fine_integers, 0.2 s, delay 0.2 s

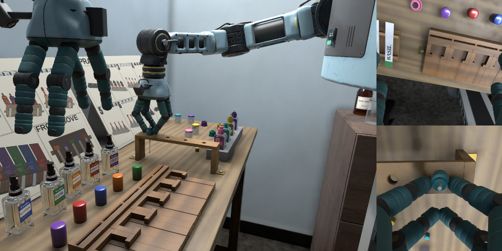R 529 -102 92, 0 0 -100, 98 -21 0, 14, tips 19 -14 131, 19 16 130, -19 6 131, -19 -6 131. L 539 285 219, 0 0 -100, 0 -100 0, 112, tips 19 66 131, 19 -66 131, -19 -66 131, -19 66 131. Base. Camera 349 613 301, 11 -96 -27, -99 -13 4
52859,-10153,9168,-24409,-19773,12,1435,1875,-1448,13086,1857,1607,13023,-1857,606,13062,-1857,-584,13067,53854,28459,21943,-31412,-8,27,11170,1857,6611,13104,1857,-6611,13102,-1857,-6611,13103,-1857,6615,13101,0,0,0

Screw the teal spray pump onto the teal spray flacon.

52796,-10061,11371,-24414,-19736,22,0,1875,-1044,12871,1857,983,12819,-1857,-156,12734,-1857,176,12739,53860,28466,21936,-31410,-8,25,11170,1857,6611,13104,1857,-6611,13102,-1857,-6611,13103,-1857,6615,13101,-9,1,0
